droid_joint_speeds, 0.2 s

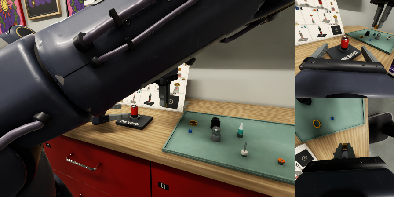R joints 42 48 69 91 -63 85 -41, 495 -248 125, 0 0 -100, -98 19 0, 15. L joints 3 66 15 120 150 68 -31, 502 -61 64, 73 -68 -9, -68 -73 0, 110. Torso joints 529. Base. Camera 16 -403 288, 87 40 -29, 41 -91 -3

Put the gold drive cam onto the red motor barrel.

[-0.38, 0.17, -0.03, -0.15, -0.07, 0.13, -0.43, 0.89, 0.00, 0.00, 0.00, 0.00, 0.00, 0.00, 0.00, 0.00, 0.001, 0.000, 0.000, 0.00]
